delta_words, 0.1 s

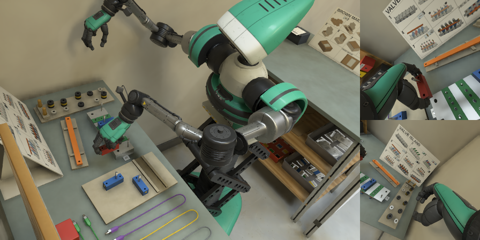R -230 677 1099, 0 100 -1, -81 -1 -59, 30, tips 15 24 124, 24 69 125, 6 69 125, -10 40 66, -21 39 59. L -118 865 737, 0 100 0, 79 0 61, 66, tips 15 -6 124, 24 -88 125, 6 -88 125, -10 -41 56, -22 -41 51. Base. Camera 1801, 11 68 72, 99 -16 0

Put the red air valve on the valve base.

R down 1 tipaway 0 open 1t500500500i500500499m500500500r500500500l500500500 L left 5 down 3 away 66 cw 1 close 15t501485499i499508500m500508499r500498499l501501500 B500500500
